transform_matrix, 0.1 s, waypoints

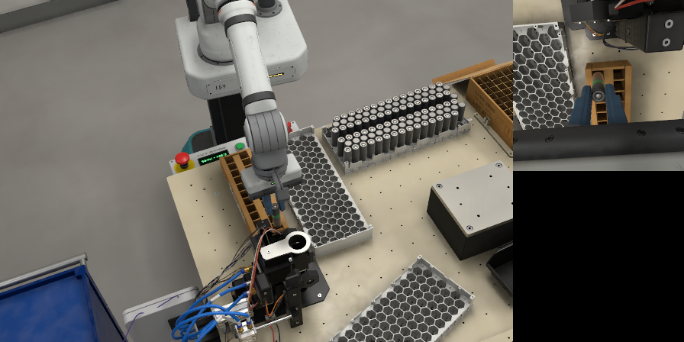R 701 -2 107, 0 0 -100, 14 -99 0, 17. Camera 1484 -107 1144, -65 6 -76, 21 97 -9
matrix: 0.990 0.141 -0.002 0.701 0.141 -0.990 -0.001 -0.002 -0.002 0.001 -1.000 0.107; gripper: 0.017

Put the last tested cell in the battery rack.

matrix: 0.990 0.140 0.000 0.696 0.140 -0.990 0.001 0.000 0.000 -0.001 -1.000 0.154; gripper: 0.000
